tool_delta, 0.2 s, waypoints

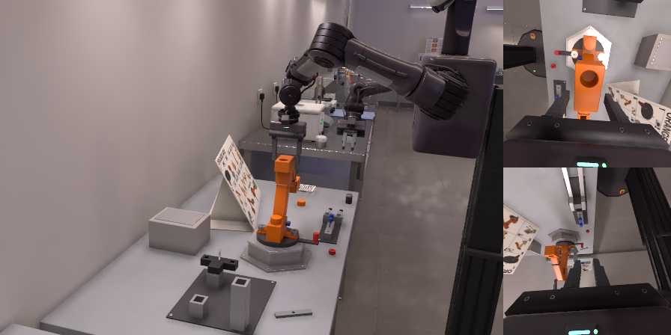R 393 436 1768, -22 59 -77, 96 1 -27, 23. L 127 406 1460, 0 100 3, -96 -1 28, 66. Base. Camera 1525, 1 29 96, 100 -4 0

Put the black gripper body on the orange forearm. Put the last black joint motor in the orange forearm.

R521502497500507500505 L513505471501500500503 B500500500
